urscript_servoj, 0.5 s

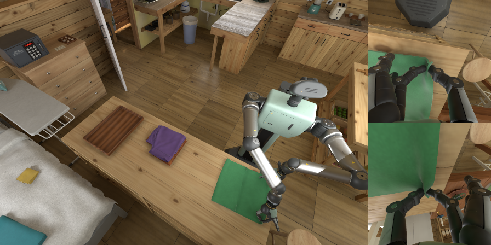R joints 88 -12 -110 52 -54 -8 62, 671 157 38, 40 18 -90, -11 98 15, 1, tips 0 -20 144, 23 77 145, 0 -1 145, -23 86 142. L joints 100 33 -118 131 -65 -8 98, 365 136 37, 0 -3 -100, -7 100 -3, 1, tips 0 5 145, 23 -78 145, 0 -14 146, -23 -77 145. Torso joints 726. Base. Camera 1085 -239 1312, -53 -29 -80, -50 87 2
servoj([1.5296, -0.2171, -1.9137, 0.9066, -0.9445, -0.1424, 1.0840]) # right
rq_move(253) # right
set_thumb([0.000, -0.020, 0.144]) # right
set_index([0.023, 0.077, 0.145]) # right
set_middle([0.000, -0.001, 0.145]) # right
set_ring([-0.023, 0.086, 0.142]) # right
servoj([1.7499, 0.5786, -2.0635, 2.2846, -1.1412, -0.1429, 1.7105]) # left
rq_move(253) # left
set_thumb([0.000, 0.005, 0.145]) # left
set_index([0.023, -0.078, 0.145]) # left
set_middle([0.000, -0.014, 0.146]) # left
set_ring([-0.023, -0.077, 0.145]) # left
set_torso([0.726])
set_base([0.000, 0.000, 0.0000])

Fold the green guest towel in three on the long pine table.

servoj([1.5286, -0.2173, -1.9107, 0.9075, -0.9361, -0.1455, 1.0825]) # right
rq_move(255) # right
set_thumb([0.000, -0.002, 0.137]) # right
set_index([0.023, 0.078, 0.145]) # right
set_middle([0.000, -0.026, 0.128]) # right
set_ring([-0.023, 0.087, 0.141]) # right
servoj([1.7536, 0.5885, -2.0630, 2.2894, -1.1429, -0.1395, 1.7051]) # left
rq_move(255) # left
set_thumb([0.000, -0.016, 0.132]) # left
set_middle([0.000, 0.018, 0.128]) # left
set_ring([-0.023, -0.078, 0.145]) # left
set_base([0.000, 0.000, 0.0003])
